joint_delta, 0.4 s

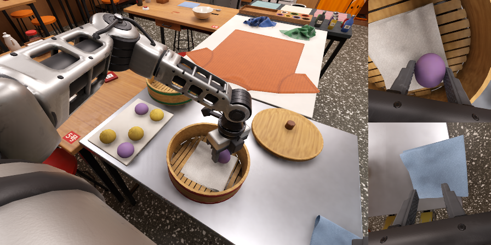R joints 81 72 -106 121 -100 63 53, 343 -261 876, 2 17 -99, -6 -98 -17, 40. L joints 85 26 -113 95 83 -65 -47, 424 96 838, 0 0 -100, 88 -48 0, 48. Torso joints 451. Base. Head 32 48. Camera 107 42 1322, 57 35 -74, 53 -85 0

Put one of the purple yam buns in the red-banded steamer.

L488496497490492508499498 B500500500 E499500
